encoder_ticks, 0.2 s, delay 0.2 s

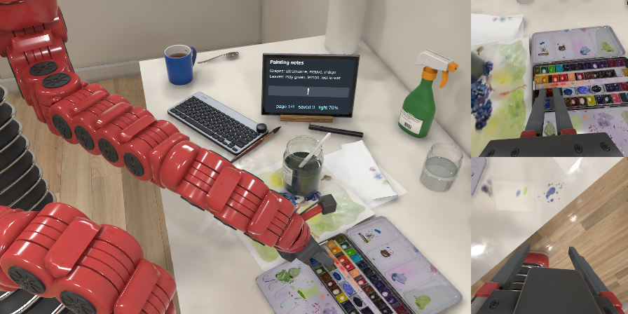R joints 35 32 -22 5 5 -38 12, 692 -181 837, 0 0 -100, 0 -100 0, 80. L joints -31 31 13 -1 -34 -25 -111, 786 188 776, 30 49 -82, 85 -52 0, 15. Torso joints 501. Camera 931 -345 1528, -40 62 -68, 85 52 -2
2447,2414,1793,2105,2105,1614,2183,80,1693,2401,2195,2035,1666,1767,788,15,501

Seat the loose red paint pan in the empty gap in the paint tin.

2439,2416,1797,2102,2108,1616,2181,80,1736,2402,2171,2033,1684,1765,788,0,501
